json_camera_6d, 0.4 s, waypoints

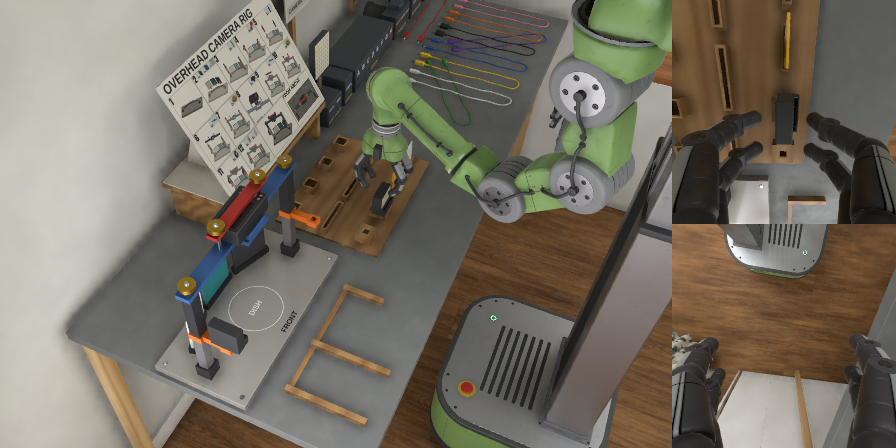R 620 -250 1682, 0 68 73, -96 -19 18, 126, tips 18 -74 147, 18 74 147, -18 74 147, -18 -74 147. L 103 -93 1494, 0 68 74, 90 32 -29, 44, tips 18 30 147, 18 -30 147, -18 -30 147, -18 30 146. Base. Camera 1133, 0 -68 -73
{"right": {"position": [0.620, -0.250, 1.682], "rotation": [-0.264, 0.707, -0.656, -0.965, -0.194, 0.179], "gripper": 0.126, "thumb": [0.018, -0.074, 0.147], "index": [0.018, 0.074, 0.147], "middle": [-0.018, 0.074, 0.147], "ring": [-0.018, -0.074, 0.147]}, "left": {"position": [0.103, -0.093, 1.494], "rotation": [0.427, -0.666, 0.612, 0.904, 0.315, -0.289], "gripper": 0.044, "thumb": [0.018, 0.030, 0.147], "index": [0.018, -0.030, 0.147], "middle": [-0.018, -0.030, 0.147], "ring": [-0.018, 0.030, 0.146]}, "base": [0.000, 0.000, 0.000]}

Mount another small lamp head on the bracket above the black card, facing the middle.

{"right": {"position": [0.620, -0.250, 1.683], "rotation": [-0.264, 0.708, -0.655, -0.965, -0.194, 0.179], "gripper": 0.126, "thumb": [0.018, -0.074, 0.147], "index": [0.018, 0.074, 0.147], "middle": [-0.018, 0.074, 0.147], "ring": [-0.018, -0.074, 0.147]}, "left": {"position": [0.105, -0.074, 1.516], "rotation": [0.427, -0.665, 0.612, 0.904, 0.315, -0.289], "gripper": 0.036, "thumb": [0.018, 0.024, 0.147], "index": [0.018, -0.024, 0.147], "middle": [-0.018, -0.024, 0.147], "ring": [-0.018, 0.025, 0.146]}, "base": [0.000, 0.000, 0.000]}
